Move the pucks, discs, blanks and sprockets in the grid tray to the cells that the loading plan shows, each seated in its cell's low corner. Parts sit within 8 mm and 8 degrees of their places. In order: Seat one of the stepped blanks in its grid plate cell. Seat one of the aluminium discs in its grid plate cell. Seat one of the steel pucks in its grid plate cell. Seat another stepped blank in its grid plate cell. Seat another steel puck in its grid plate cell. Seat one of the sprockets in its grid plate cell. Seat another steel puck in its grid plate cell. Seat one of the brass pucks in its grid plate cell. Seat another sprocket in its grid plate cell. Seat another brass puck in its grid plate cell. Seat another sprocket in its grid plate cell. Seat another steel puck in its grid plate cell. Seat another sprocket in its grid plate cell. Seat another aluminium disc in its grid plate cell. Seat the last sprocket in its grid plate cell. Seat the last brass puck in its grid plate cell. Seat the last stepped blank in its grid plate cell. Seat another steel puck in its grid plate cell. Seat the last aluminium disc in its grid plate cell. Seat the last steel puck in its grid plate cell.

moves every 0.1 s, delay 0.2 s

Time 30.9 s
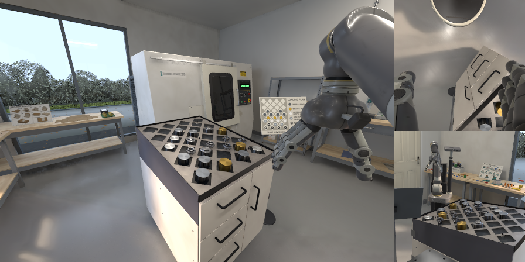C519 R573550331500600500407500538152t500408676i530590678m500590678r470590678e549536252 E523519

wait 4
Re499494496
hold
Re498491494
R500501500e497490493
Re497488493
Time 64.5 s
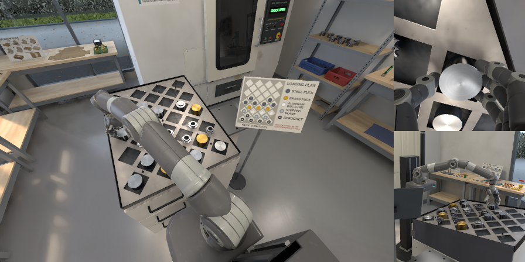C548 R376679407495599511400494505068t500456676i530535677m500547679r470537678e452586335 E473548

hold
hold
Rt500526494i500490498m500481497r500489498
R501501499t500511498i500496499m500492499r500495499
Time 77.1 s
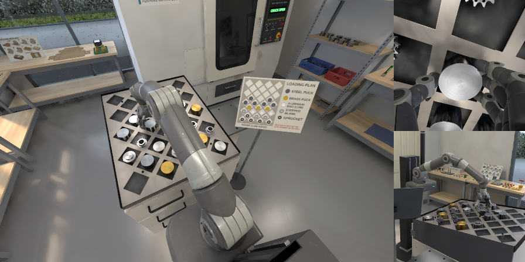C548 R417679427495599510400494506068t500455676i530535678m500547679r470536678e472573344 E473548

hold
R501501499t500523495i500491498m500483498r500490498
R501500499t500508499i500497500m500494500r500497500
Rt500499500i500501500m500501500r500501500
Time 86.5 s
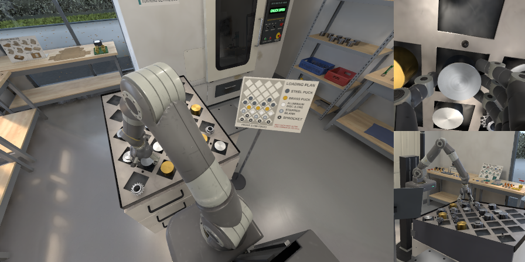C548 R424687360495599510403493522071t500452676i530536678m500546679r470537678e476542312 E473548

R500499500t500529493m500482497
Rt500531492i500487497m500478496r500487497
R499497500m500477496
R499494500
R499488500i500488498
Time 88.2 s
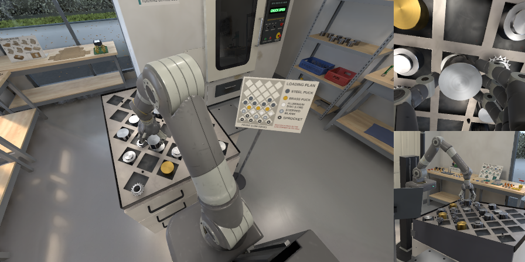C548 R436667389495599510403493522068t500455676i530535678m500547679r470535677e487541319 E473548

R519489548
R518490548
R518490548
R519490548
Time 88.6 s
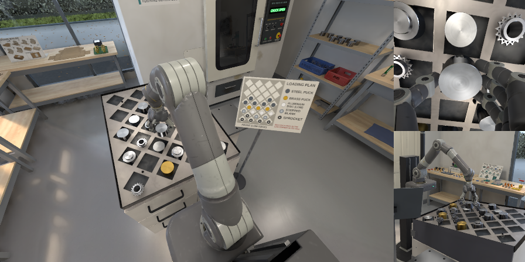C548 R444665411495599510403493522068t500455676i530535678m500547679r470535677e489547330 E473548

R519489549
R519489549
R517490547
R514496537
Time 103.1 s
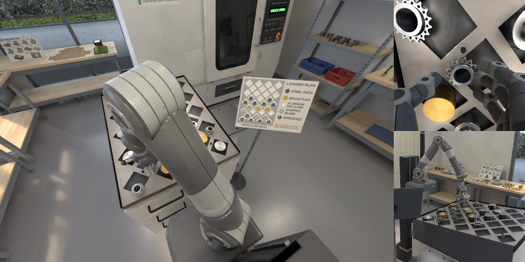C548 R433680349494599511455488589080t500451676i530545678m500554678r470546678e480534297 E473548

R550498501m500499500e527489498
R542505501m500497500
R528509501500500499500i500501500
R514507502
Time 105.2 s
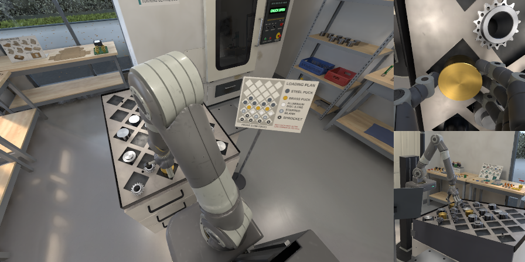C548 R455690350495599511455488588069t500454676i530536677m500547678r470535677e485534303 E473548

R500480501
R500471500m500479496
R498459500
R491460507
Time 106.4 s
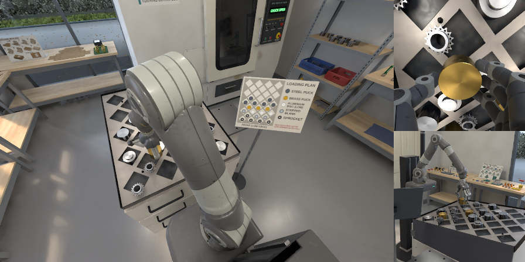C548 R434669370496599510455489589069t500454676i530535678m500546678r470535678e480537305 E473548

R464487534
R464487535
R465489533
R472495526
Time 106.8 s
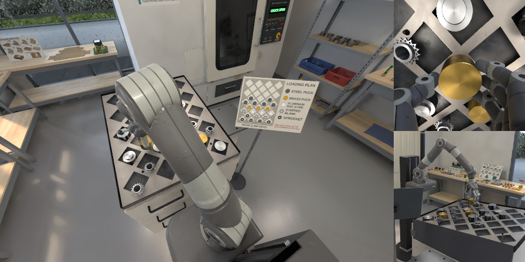C548 R418667386496599509455490589069t500454676i530535678m500546678r470535678e470546314 E473548

R481503519
R490512511
R496517505
R500518501
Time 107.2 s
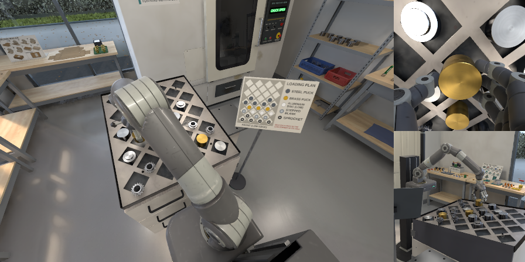C548 R407668396496599509455490589069t500455676i530535678m500546678r470535678e465554320 E473548

R501514500
R502508497
R503503495
R503500495
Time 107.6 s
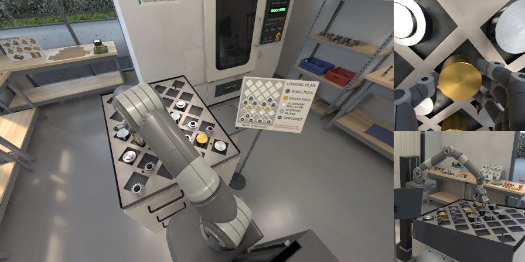C548 R406680397495599510455489589069t500455676i530535678m500546678r470535678e462560323 E473548

R503498496
R502498497
R501498497
hold
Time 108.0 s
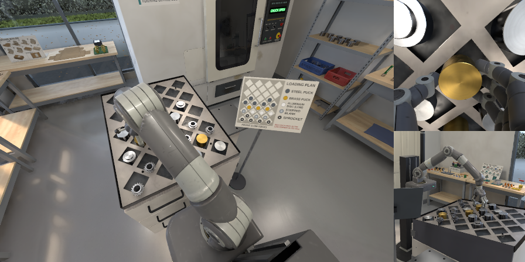C548 R406681396494599511455487588069t500455676i530535677m500546678r470535678e462559323 E473548

hold
R501502497t500516497i500494499m500489499r500494499
Rt500501500i500499500m500499500r500499500
Rt500499500i500502500m500501500r500502500
R501499498t500497500i500502500m500502500r500502500
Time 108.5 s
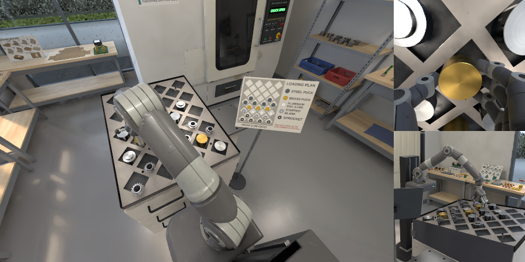C548 R406681396494599512455487588069t500454676i530536678m500547678r470535678e461559323 E473548

R502488497t500497500i500503500m500503500r500503500
R504478496t500492500i500512500m500507500r500512500
R516477497500502500500t500489500i500520500m500513500r500521500
R531484500499504500500t500492500i500515500m500508500r500517500
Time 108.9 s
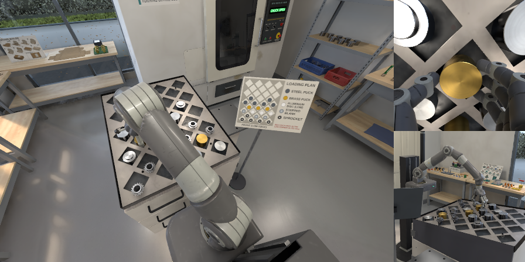C548 R407678396494599511455488588076t500451676i530539678m500551678r470539678e463556321 E473548

R544492503499506500500m500502500r500508500
R552497504499507500500t500498500m500496500
R555500504499507501500
R554502504499507501500
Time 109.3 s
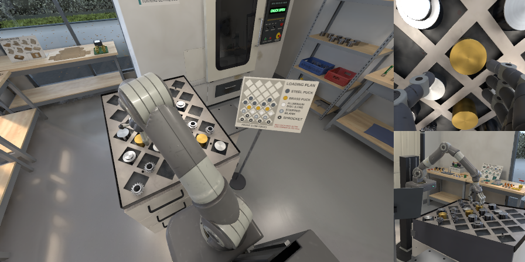C548 R422672396495599511461488591093t500443676i530556678m500559679r470557678e472548319 E473548

R555503504499508500500
R555502504499508500500
R555502504499507500500
R555502505500507500500e518493500
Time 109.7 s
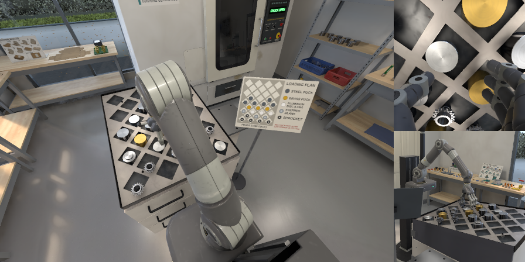C548 R446673398494599511472488595091t500442676i530556678m500556679r470557678e483542319 E473548

R554502505500508501500e518494501
R552503503499507501500
R542506503499505500500
R528510503500504500500
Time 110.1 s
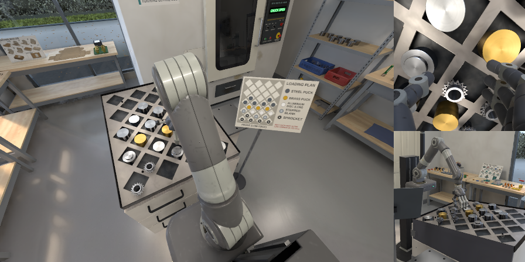C548 R470674400494599511484488598091t500442676i530556678m500556679r470557678e492539320 E473548

R513507502
hold
hold
hold
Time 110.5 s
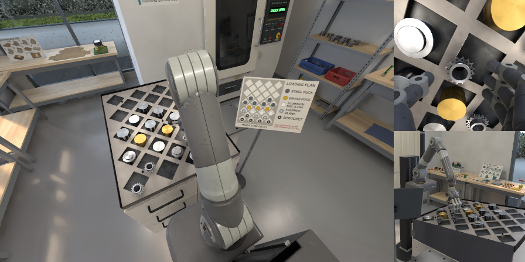C548 R481677401494599511488488599091t500442676i530556678m500556679r470557678e495540322 E473548

R499515502t500504500i500496500m500497499r500496500
R498528504t500512500i500488500m500489499r500488500
R498525504i500488500m500488500
R499514502t500511500i500488500m500488500r500488500
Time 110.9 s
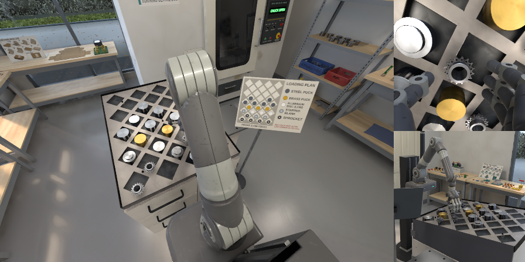C548 R480681401494599511488489599087t500444676i530554678m500554678r470554678e493543327 E473548

R500505499t500512500i500488500m500488500r500488500
Rt500512500i500488500m500488500r500488500
Rt500501500i500499500m500499500r500498500
Rt500510498i500499499m500494499r500498499
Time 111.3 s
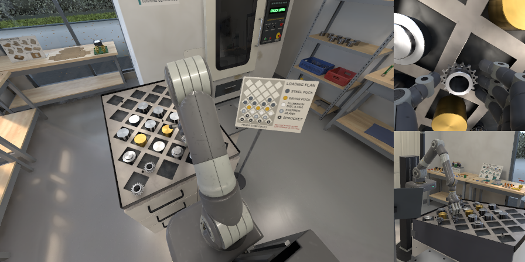C548 R480686402495599511488488599063t500456676i530538678m500542678r470539678e492544329 E473548

Rt500521494i500494498m500487497r500494498
Rt500530491i500488497m500482496r500488497
R500498501t500526492m500480496
R501492500t500528492i500488498m500473495r500488498
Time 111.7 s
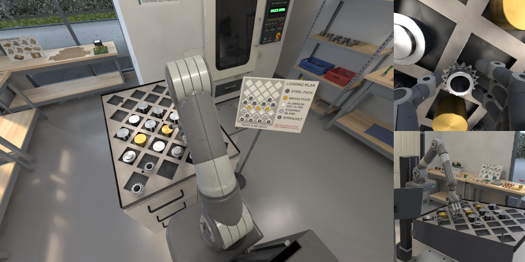C548 R480686402494599511488488599062t500459676i530535677m500544678r470535677e492544328 E473548

R501485500
R500475500
R499468498500501500500
R496470487499504500500
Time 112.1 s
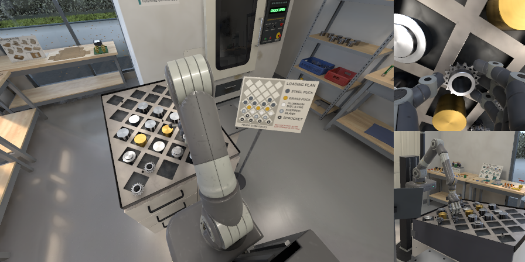C548 R480683402494599511488488599061t500461675i530532677m500544678r470532677e493543327 E473548

R493478474499508501500
R489489464499511501500
R486497457499513501500
R484502455499515501500
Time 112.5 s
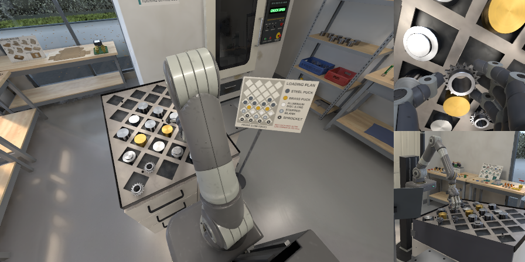C548 R478671396494599511495489599061t500460675i530532677m500544679r470532677e495536316 E473548

R484503454499515501500
R484503454498515502500
R484503455498515502500
R485504455499514501500
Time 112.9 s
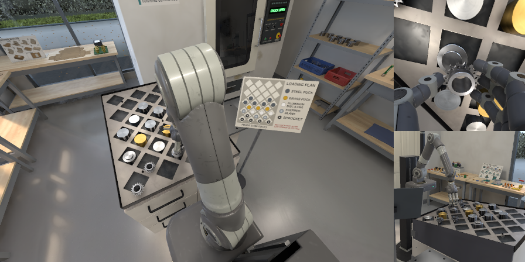C548 R472672377495599512517489598061t500460675i530532677m500544679r470532677e495531304 E473548

R484504454499514501500
R484503455498514502500
R485504457498514502500
R489509466499511501500
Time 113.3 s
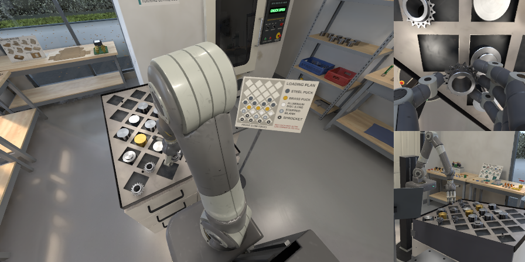C548 R465674356495599511539491592061t500460675i530532677m500544679r470532677e496528293 E473548

R491515477499508501500
R494521491
R498524500
R500523503
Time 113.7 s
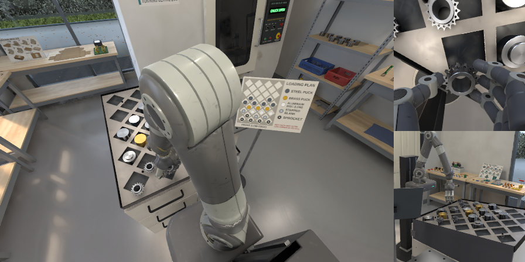C548 R459678342495599511554494584061t500460675i530532677m500544679r470532677e494527289 E473548

R500520501
R501514498
R503510496
R503506496
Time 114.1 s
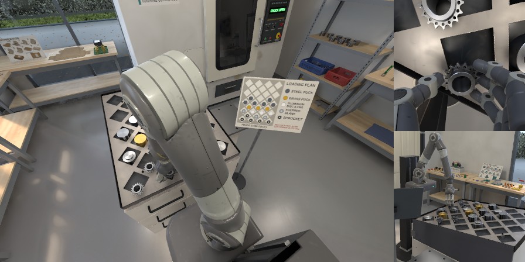C548 R459689341495599510555494584061t500460675i530532677m500544679r470532677e484532297 E473548

R502504498
hold
R500500498
hold
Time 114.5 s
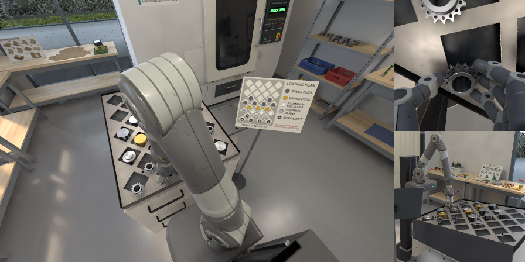C548 R459692340494599511555494584061t500461675i530532677m500544679r470532677e484533298 E473548

hold
Rt500514497i500494499m500486498r500495499
Rt500501500i500499500m500499500r500499500
Rt500499500i500501500m500501500r500501500
R501497498t500498500i500503500m500502500r500503500
R501484497t500497500i500503500m500503500r500504500
R503472498500501500500t500492500i500512500m500507500r500513500
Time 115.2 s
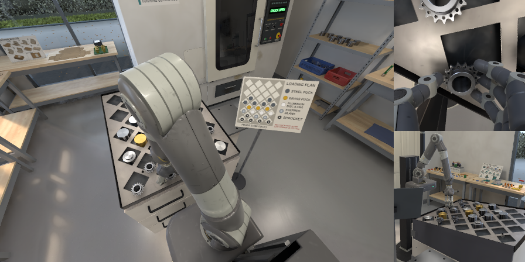C548 R459692340495599511555494584065t500459675i530534677m500547679r470534678e484533297 E473548

R512472506t500484500i500521500m500515499r500520500
R522480516t500483500i500521500m500514499r500520500
R532489527i500513500m500507499
R538494532m500499500
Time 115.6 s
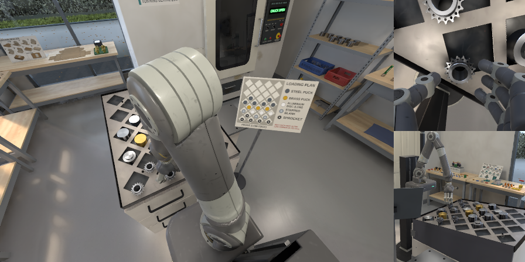C548 R463681342494599511555494583085t500448676i530549678m500557678r470549678e494528291 E473548

R540496534
R540498534
R541499534
R539500533
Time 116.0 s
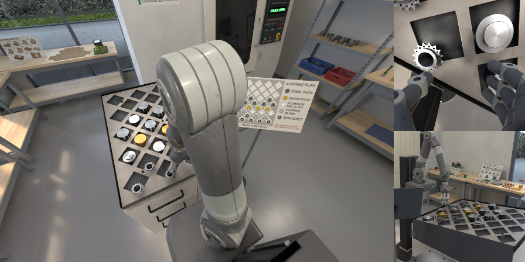C548 R479679355494599510555495583096t500440675i530558678m500559678r470558678e500528297 E473548

R530504527
R520508519
R510506510
hold
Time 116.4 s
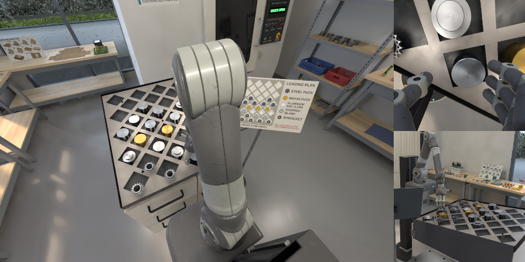C548 R493679367494599510555495583096t500440675i530558678m500559678r470558678e501529304 E473548

hold
hold
R499513502t500506500i500495500m500496500r500495500
R499524503t500514500i500488500m500488500r500488500
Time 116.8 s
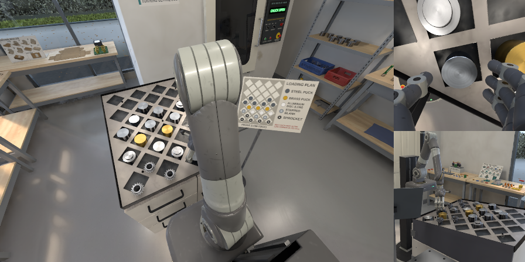C548 R496681370494599511555494583096t500440675i530558678m500559678r470558678e501531307 E473548

R499522503i500488500m500488500r500488500
R500513501t500512500i500488500m500488500r500488500
R500505499t500506500i500488500m500488500r500488500
Rt500498500i500488500m500499500r500488500
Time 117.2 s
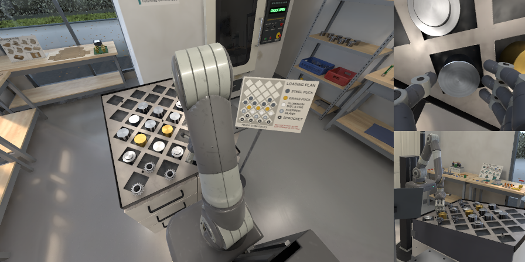C548 R496689370495599510555494583074t500450675i530547678m500548678r470547678e499534315 E473548

Rt500501500i500499500r500499500
Rt500512499i500499500m500494499r500499500
R500500500t500524496i500494498m500488498r500494498
R500499500t500531493i500488497m500483497r500488497
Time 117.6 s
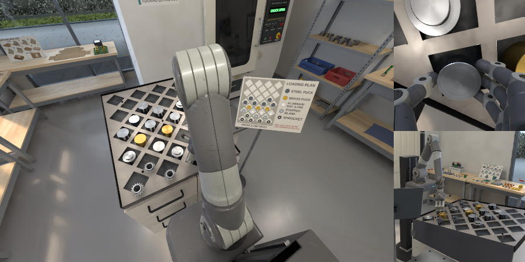C548 R496690371495599511555494583073t500450676i530537678m500547678r470537678e499535315 E473548

R501498501m500481497
R501496501t500531492i500486497m500477496r500488498
R501493501r500489498
R501487501
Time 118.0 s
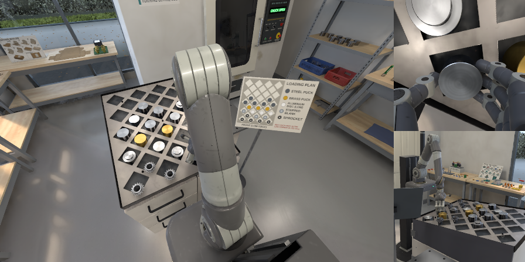C548 R496689370495599511555494583069t500455676i530536677m500547678r470535677e499534315 E473548

R500480501
R500471501m500479497
R500461502
R501461513
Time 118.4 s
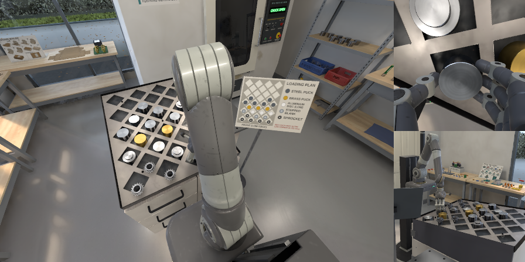C548 R496683370495599510555494583068t500455676i530536677m500547678r470535677e500532309 E473548

R501469526500501500500
R501479542500502500500
R501484552500503500500
R501487555500503500500
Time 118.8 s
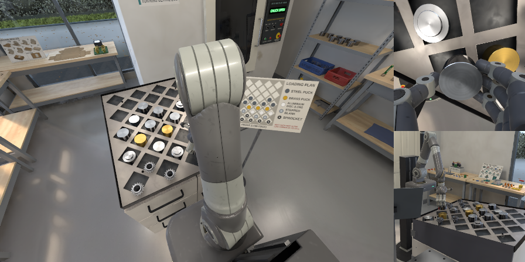C548 R496671381495599510556495582068t500455676i530536677m500547679r470535677e501531306 E473548

R501489554501502500500
R501489554501503501500
R501488554501503501500
R501488555502503500500
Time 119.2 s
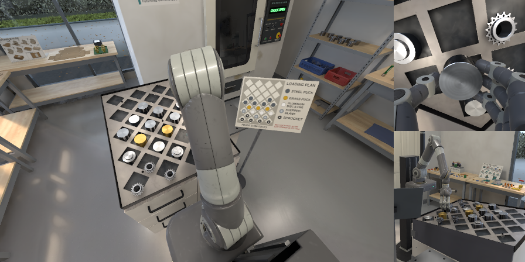C548 R496669405495599509560496580068t500456676i530536678m500547679r470535677e496539321 E473548

R501488554502503500500
R501487554502503501500e494528532
R501487554502502501500e496530533
R501487555502502500500e501532533
